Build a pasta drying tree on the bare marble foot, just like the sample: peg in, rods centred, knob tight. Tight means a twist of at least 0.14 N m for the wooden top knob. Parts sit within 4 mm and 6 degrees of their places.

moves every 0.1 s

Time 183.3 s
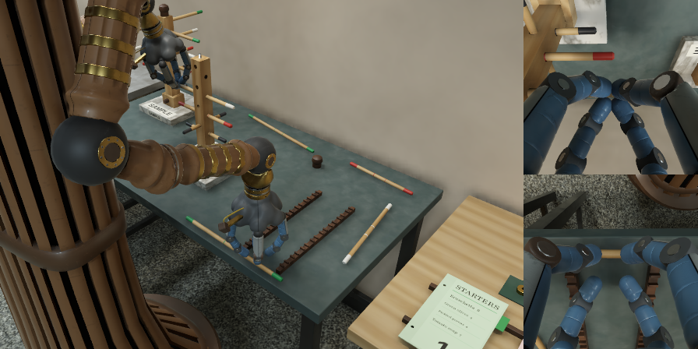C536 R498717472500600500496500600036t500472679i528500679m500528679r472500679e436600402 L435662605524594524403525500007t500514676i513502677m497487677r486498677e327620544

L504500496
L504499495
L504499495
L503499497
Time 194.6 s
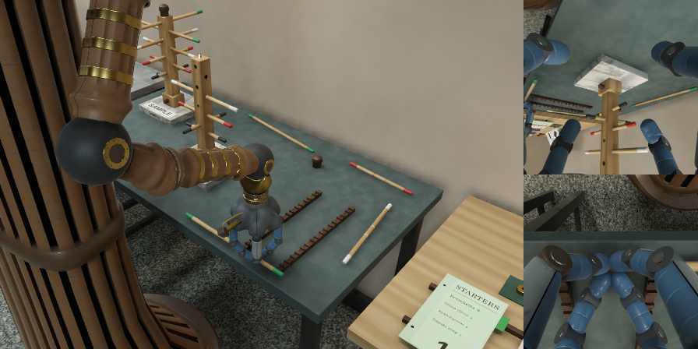C536 R497722474500600500496500600008t500486676i514498677m498514677r486502677e437602405 L372675598554584494449539577119t500570679i570500679m500430679r431500679e269583529

hold
R501499500
R501498500
R500496500
R500494500
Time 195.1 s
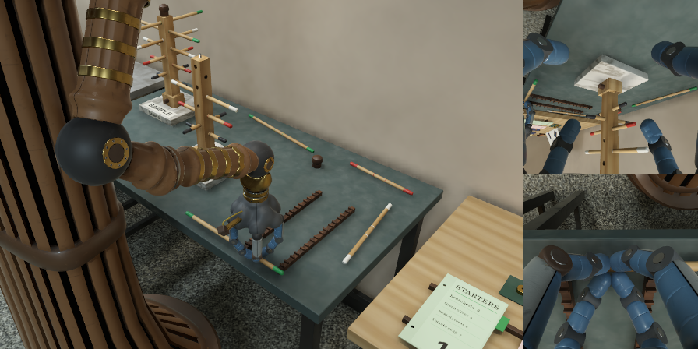C536 R497720474500600500496500600008t500486676i514498677m498514677r486502677e437602405 L372675598554584494449539577119t500570679i570500679m500430679r431500679e269583529

R501492500
R502489501
R504484504
R505481505
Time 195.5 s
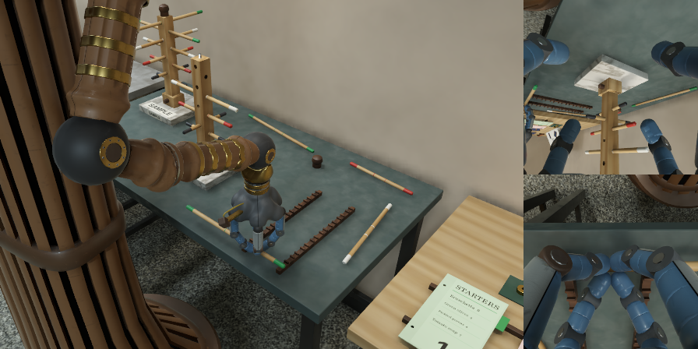C536 R498714475500600500496500600008t500486676i514498677m498514677r486502677e436601403 L372675598554584494449539577119t500570679i570500679m500430679r431500679e269583529

R505478507
R506476508
R507475510501500500500
R508475512501500499500
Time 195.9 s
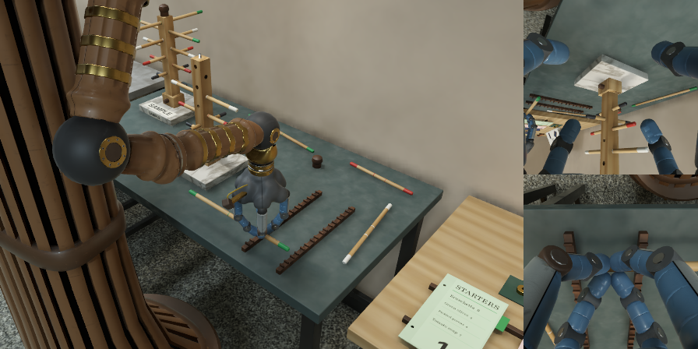C536 R501703479501600501496499600008t500486676i514498677m498514677r486502677e437600403 L372675598554584494449539577119t500570679i570500679m500430679r431500679e269583529

R508473513501500499500
R508472514502500499500
R509471515502500499500
R510471516502500498500
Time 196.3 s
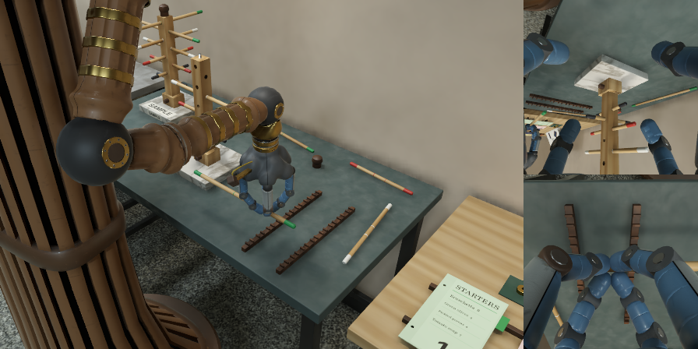C536 R504691485503600504496497600008t500486676i514498677m498514677r486502677e438601404 L372675598554584494449539577119t500570679i570500679m500430679r431500679e269583529

R509472516503500498500
R507473515504500498500
R506473516504500497500
R506474517503500497500
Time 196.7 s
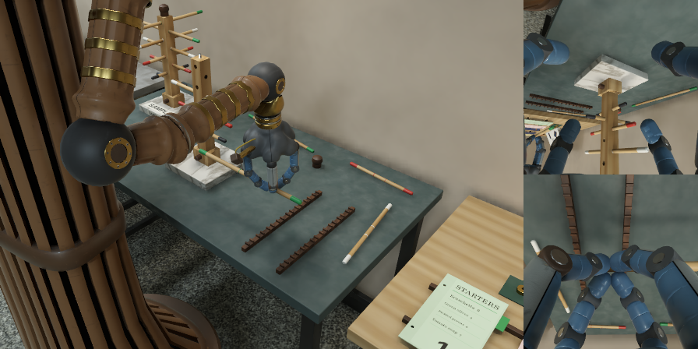C536 R508678493507599509495492600008t500486676i514498677m498514677r486502677e438602405 L372675598554584494449539577119t500570679i570500679m500430679r431500679e269583529

R506475518503500497500
R507476520504500497500
R506476521504500497500
R505476522504500497500
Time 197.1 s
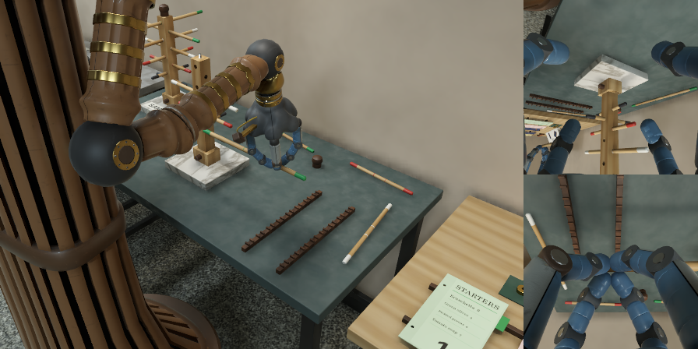C536 R510667502512598514495487599008t500486676i514498677m498514677r486502677e440605408 L372675598554584494449539577119t500570679i570500679m500430679r431500679e269583529

R505477523505500497500
R504477524505500497500
R503477525504500497500
R503479525504500497500
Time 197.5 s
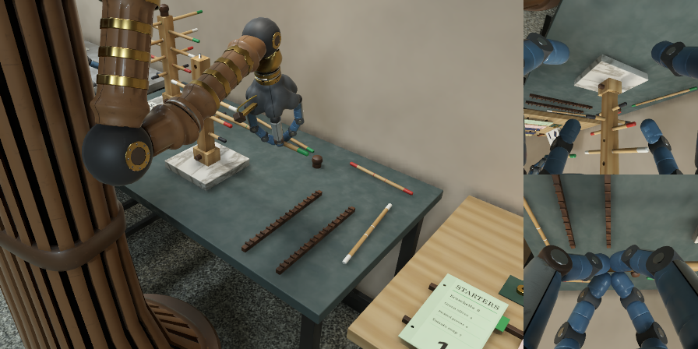C536 R512657513517596520494481598008t500486676i514498677m498514677r486502677e442609414 L372675598554584494449539577119t500570679i570500679m500430679r431500679e269583529

R502480526504500497500
R501481528503500497500
R500483528503500497500
R500486526503500498500
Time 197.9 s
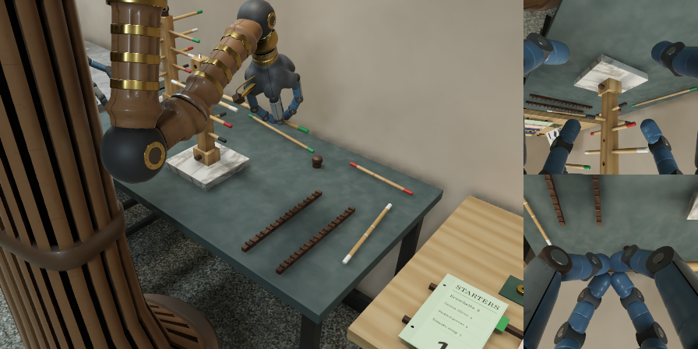C536 R512649525521595525493476597008t500486676i514498677m498514677r486502677e446613422 L372675598554584494449539577119t500570679i570500679m500430679r431500679e269583529

R500489523
R500492519501500500500
R500494515
R500495511501500500500
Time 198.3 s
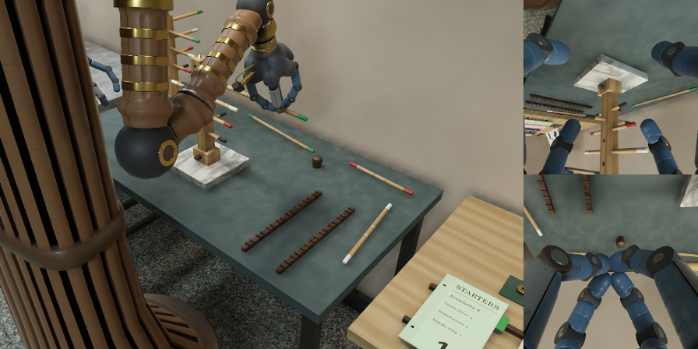C536 R512646534522594526493475597008t500486676i514498677m498514677r486502677e450617430 L372675598554584494449539577119t500570679i570500679m500430679r431500679e269583529

R500497507
R499498504
hold
hold
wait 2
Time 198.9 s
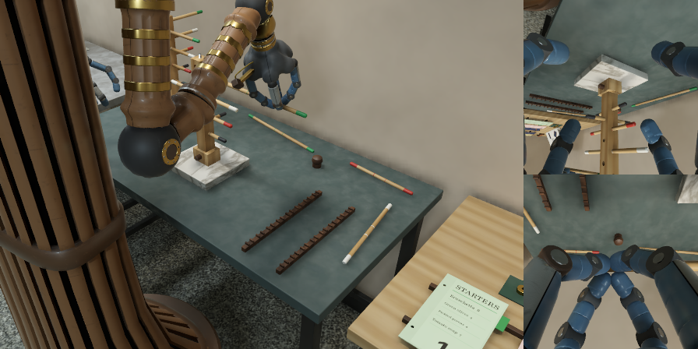C536 R512645536522594526493475596008t500486676i514498677m498514677r486502677e450618433 L372675598554584494449539577119t500570679i570500679m500430679r431500679e269583529

hold
R500500498
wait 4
R500500499
hold
R499501500
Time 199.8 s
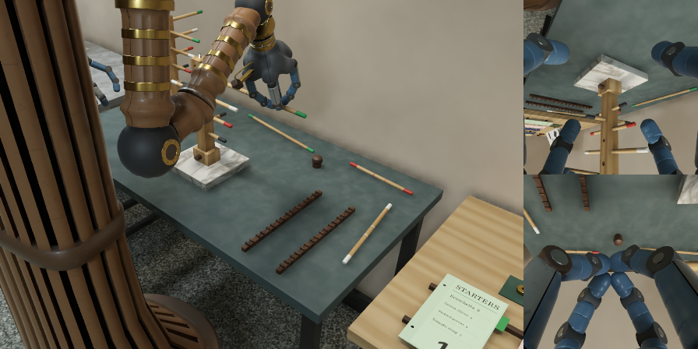C536 R511645536522594526493475596008t500486676i514498677m498514677r486502677e450618432 L372675598554584494449539577119t500570679i570500679m500430679r431500679e269583529

R498501500
R498501500
R498500500500499499500
R498500500
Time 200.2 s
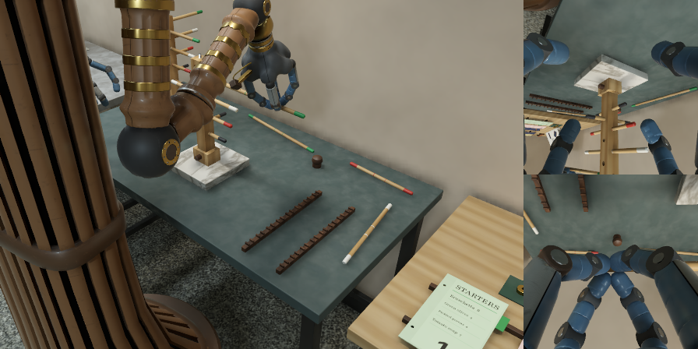C536 R510646536522594526493475597008t500486676i514498677m498514677r486502677e450618432 L372675598554584494449539577119t500570679i570500679m500430679r431500679e269583529

R498500500500500500500
R498500501
R498500502
R498500502
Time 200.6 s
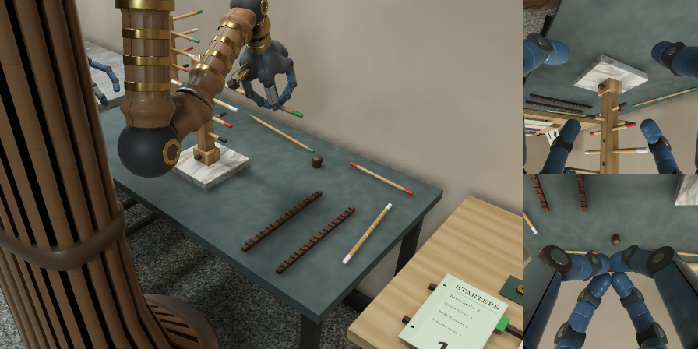C536 R509646537522594526493475597008t500486676i514498677m498514677r486502677e450618432 L372675598554584494449539577119t500570679i570500679m500430679r431500679e269583529

R498500502
R497500502
R497500502
R496499502
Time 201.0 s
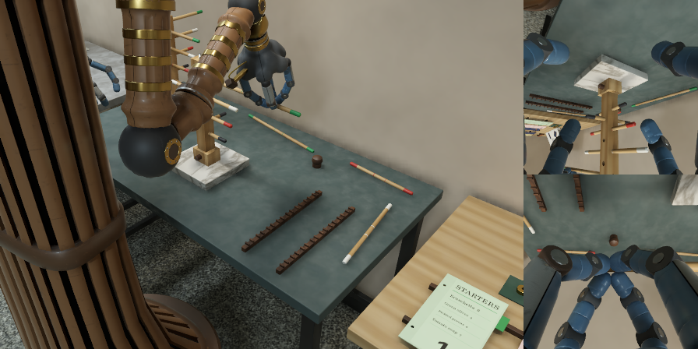C536 R508646539522594526492475597008t500486676i514498677m498514677r486502677e451618433 L372675598554584494449539577119t500570679i570500679m500430679r431500679e269583529

R496499501
R497499501
R497499502
R497499502
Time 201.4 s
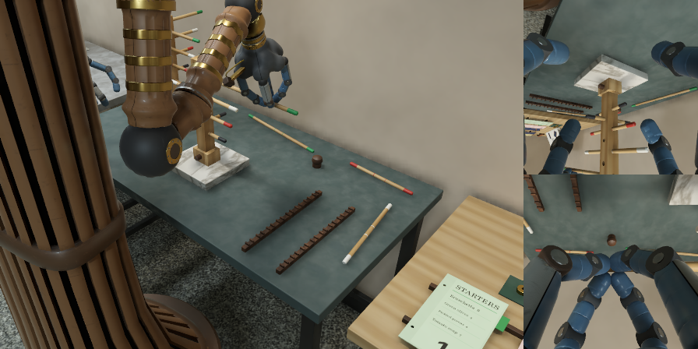C536 R506645540522594526493475597008t500486676i514498677m498514677r486502677e451618434 L372675598554584494449539577119t500570679i570500679m500430679r431500679e269583529

R496500502
R496500502
R496500503
R496500503
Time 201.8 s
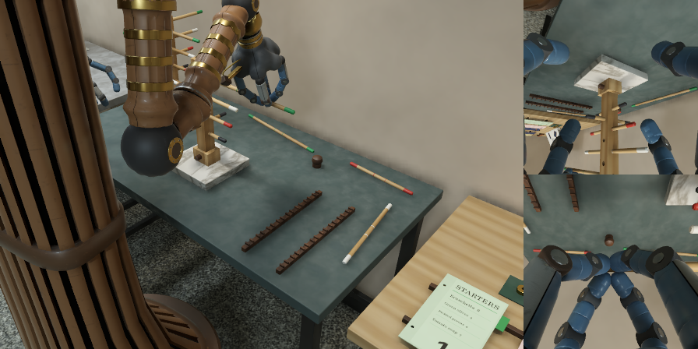C536 R504645541522594526493475597008t500486676i514498677m498514677r486502677e451618434 L372675598554584494449539577119t500570679i570500679m500430679r431500679e269583529

R496500503
R497499503
R497499503
R496499503
